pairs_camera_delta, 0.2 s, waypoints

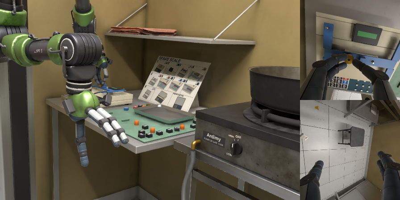R -112 114 733, 41 89 -19, 64 -43 -63, 126, tips 0 -75 146, 12 74 147, -12 74 147. L -281 -103 1856, -4 97 23, 72 18 -67, 11, tips 0 14 144, 12 -14 145, -12 -14 146. Base. Camera 423, 5 -98 -21

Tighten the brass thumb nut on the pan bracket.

R: position x=+1 y=+0 z=+0 thumb thumb_x=+0 thumb_y=+0 thumb_z=+0 index index_x=+0 index_y=+0 index_z=+0 middle middle_x=+0 middle_y=+0 middle_z=+0 | L: position x=+1 y=-4 z=+1 rotation rx=+0.6 ry=-23.4 rz=-5.2 grip=+18 thumb thumb_x=+0 thumb_y=+9 thumb_z=+1 index index_x=+0 index_y=-8 index_z=+0 middle middle_x=+0 middle_y=-10 middle_z=+1 | base forward=+0 left=+0 turn_left=+0.0
